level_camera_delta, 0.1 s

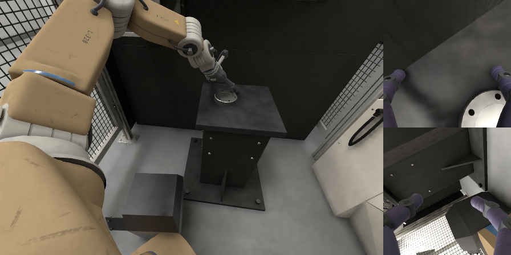R 278 614 26, -25 23 94, -39 87 -31, 66, tips 0 -42 146, 0 41 146. L 139 347 619, 48 73 49, 72 0 -70, 118, tips 0 68 146, 0 -67 147. Head 53 44. Camera 865, 0 70 72, 100 0 0

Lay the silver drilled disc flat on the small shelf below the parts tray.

R500500500500500500501t500500500i500500500 L493488494500500500499t500500501i500500500 E500500
